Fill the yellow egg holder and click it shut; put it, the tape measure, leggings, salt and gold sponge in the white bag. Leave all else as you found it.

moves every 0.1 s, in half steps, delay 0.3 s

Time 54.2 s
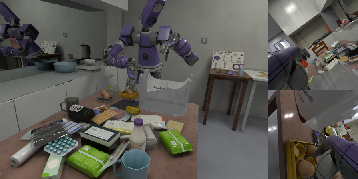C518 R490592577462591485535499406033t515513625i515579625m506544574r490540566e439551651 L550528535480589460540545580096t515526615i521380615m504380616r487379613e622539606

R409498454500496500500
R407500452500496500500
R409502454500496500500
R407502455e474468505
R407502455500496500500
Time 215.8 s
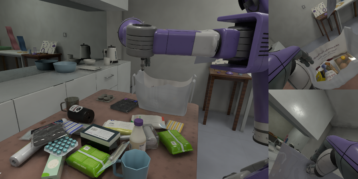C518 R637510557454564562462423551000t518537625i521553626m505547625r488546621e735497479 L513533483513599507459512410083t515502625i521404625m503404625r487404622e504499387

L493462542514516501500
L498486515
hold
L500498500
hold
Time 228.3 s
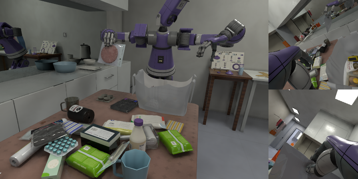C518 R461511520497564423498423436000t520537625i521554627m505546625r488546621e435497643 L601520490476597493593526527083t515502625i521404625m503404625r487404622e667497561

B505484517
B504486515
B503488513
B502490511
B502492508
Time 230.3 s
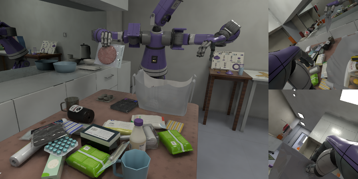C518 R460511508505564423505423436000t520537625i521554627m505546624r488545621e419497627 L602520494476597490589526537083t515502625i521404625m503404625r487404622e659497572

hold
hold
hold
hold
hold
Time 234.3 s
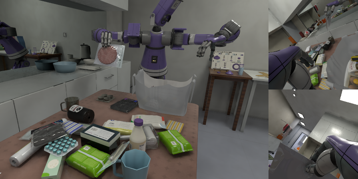C518 R460511508505564423505423436000t520537625i521554627m505546624r488545621e419497627 L602520494476597490589526537083t515502625i521404625m503404625r487404622e659497572

hold
hold
hold
hold
R497504494
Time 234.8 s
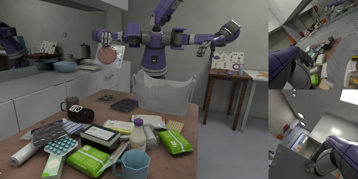C518 R460511508505564423505423436000t520537625i521554627m505546624r488545621e419497627 L602520494476597490589526537083t515502625i521404625m503404625r487404622e659497572

R490526466503506500500
R481552436506512500500
R478566420507514499500
R477568416508514500500
R477566418508514500500
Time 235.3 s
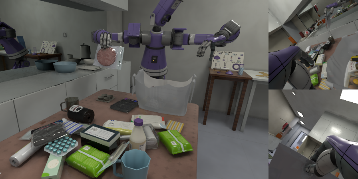C518 R458514504503565424503424435000t520537625i521554627m505546624r488545621e419501624 L602520494476597490589526537083t515502625i521404625m503404625r487404622e659497572

R478568420508514500500
R482572424507512499500e534550433
R487574430506510500500e537546439
R494578440503510500500e540550449
R502582452503508500500
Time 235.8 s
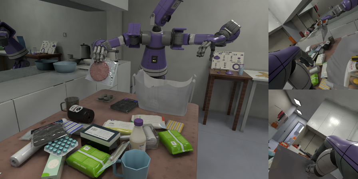C518 R452532483495571430495429429000t520537625i521554627m505546624r488545621e425521605 L602520494477597490589525537083t515502625i521404625m503404625r487404622e659497572

R510586464
R515584472
R518584478500502500500
R519582482
R519580485
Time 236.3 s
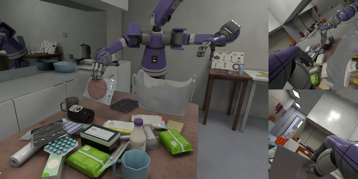C518 R453556469491573432490432427000t520537625i521554627m505546624r488545621e438537591 L602520494476597490589525537083t515502625i521404625m503404625r487404622e659497572

R517572489e543542490
R513556493e534532493
R509544498e527526497
R504522499
R501508499
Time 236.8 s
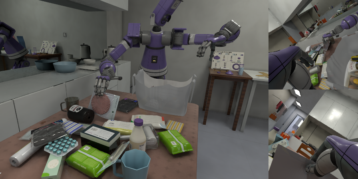C518 R457574465491573433490432427000t520537625i521554627m505546624r488545621e448547589 L602520494476597490589525537083t515502625i521404625m503404625r487404622e659497572

hold
hold
hold
R503500503
R509508513t496517494i499488495m500497499
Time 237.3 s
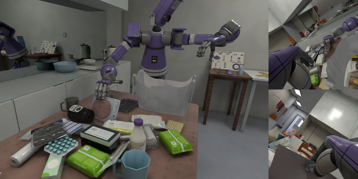C518 R458578465491573432490432428000t520537625i521554627m505546624r488545621e452550588 L602520494476597490589526537083t515502625i521404625m503404625r487404622e659497572

R517518525t496515495i499489496m500498499
R524524529t496513495i499490496
R526526528t496512496i499490497m500499499r500501500
R526528528t496511496i499491497
R522528526
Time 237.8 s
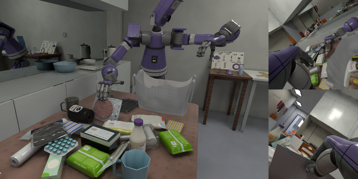C518 R460581468491573433490432428000t520537625i522555627m504546625r488545621e452552591 L602520494476597490589526537083t515502625i521404625m503404625r487404622e659497572

R520530528t496511497
R522530526t496512497i499494498r500501500
R519530523
R519530521
R518530519e516516518
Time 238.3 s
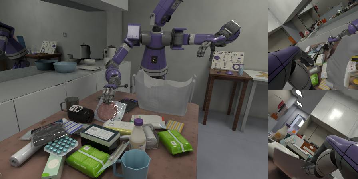C518 R466588476491573432490432428001t519533626i522551626m504547625r488546621e455559597 L602520494476597490589526537083t515502625i521404625m503404625r487404622e659497572

R515530519m500498499r500501500
R513530518
R512528516
R507516510
R503506503r500501500
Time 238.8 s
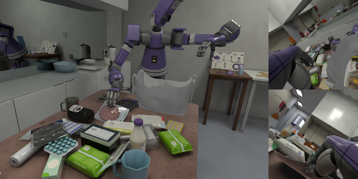C518 R471596481491573432490432428001t518533626i521551626m504548625r488548621e460564603 L602520494476597490589526537083t515502625i521404625m503404625r487404622e659497572

hold
hold
hold
Rr500501500
hold
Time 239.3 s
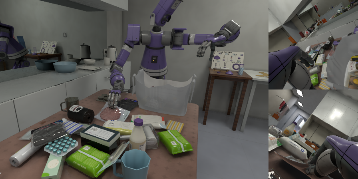C518 R472599483491573432490432428001t518533626i521551626m504548625r488549621e463566605 L602520494476597490589526537083t515502625i521404625m503404625r487404622e659497572

hold
hold
hold
Rr500501500
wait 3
Rr500501500
hold
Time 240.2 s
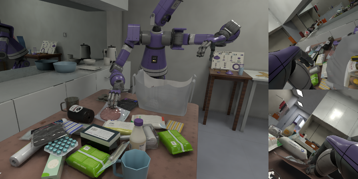C518 R472599483491573432490432428001t518533626i521551626m504548625r488551621e463566605 L602520494476597490589526537083t515502625i521404625m503404625r487404622e659497572

hold
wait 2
R501500501r500501500
R510502499
R519502497i499495498m500498499
R516500496t497507498i500502500m500505501r499506501
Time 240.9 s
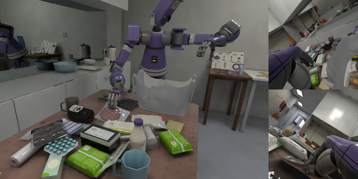C518 R472599483491573432490432428001t518533626i521551626m504548625r488552621e463566605 L602520494476597490589526537083t515502625i521404625m503404625r487404622e659497572

Rt497495498i500514501m500517501r499514501
Rt497487499i500522501m500521501r500516500
Rt498485499i500520499m501515499
Ri500512498m500511499r500510500
Rt500496499i500504498r500506500
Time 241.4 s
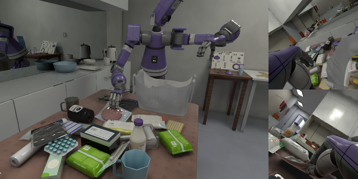C518 R474599482491573432490432428013t516531625i521559627m504559626r487562622e464567604 L602520494476597490589526537083t515502625i521404625m503404625r487404622e659497572

Rm500504500
Rt500501500
hold
hold
R502494509510498499500
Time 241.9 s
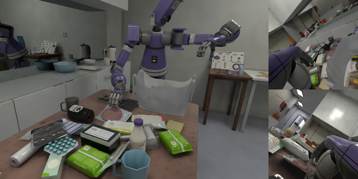C518 R474599482491573432490432428041t515519624i521575625m504574625r487574621e464566604 L602520494476597490589526537083t515502625i521404625m503404625r487404622e659497572

R505488517523494498500
R505486523530492497500
R505490526533492497500i500499501
R506488524533490497500
R506488521531492496500
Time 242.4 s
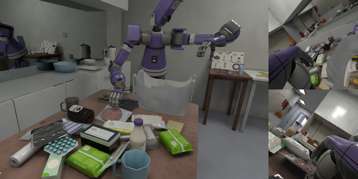C518 R475597485493579440491439421040t515519624i521575625m504574625r487575621e454560603 L602520494476597490589526537083t515502625i521404625m503404625r487404622e659497572

R502494514520496498500
R500498506507498499500
hold
hold
R502498509507486502500t500498500i500502500m500502500r500502500
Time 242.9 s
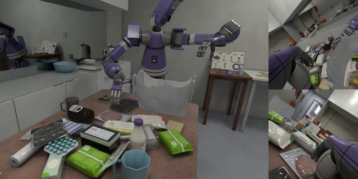C518 R476596491497591459495459409040t515519624i521574626m504574625r487575621e444550599 L602520494476597490589526537083t515502625i521404625m503404625r487404622e659497572

R505494520511472503500t500492500i500508500m500508500r500508500
R503490524513464505500t500487500i500513500m500513500r500513500
R505492526513464505500t500484500i500516500m500516500r500516500
R503492524514466503500t500483500i500517500m500517500r500517500
R505492526514466503500t500483499i500514500m500517500r500514500
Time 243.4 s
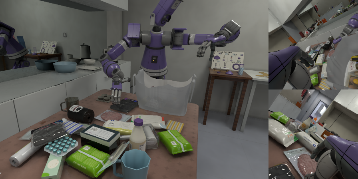C518 R477595494501593464508464407050t515515625i521579626m504580625r487580621e438542598 L602520494476597490589526537083t515502625i521404625m503404625r487404622e659497572

R505492526514464503500t500487498i500510499m500513500r500512500
R505492526513464505500i500507498e478430476
R502490526514466506500r500504500e484432474
R502492526515466505500
R503492524514466503500
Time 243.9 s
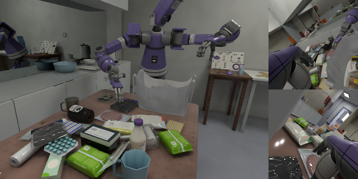C518 R478593501506597476538476411096t515490623i521603625m504605626r487604622e431526594 L602520494476597490589526537083t515502625i521404625m503404625r487404622e659497572

R505492523514466503500
R506492524515464505500
R509492524514464506500
R509494524513466505500
R510498523514466503500
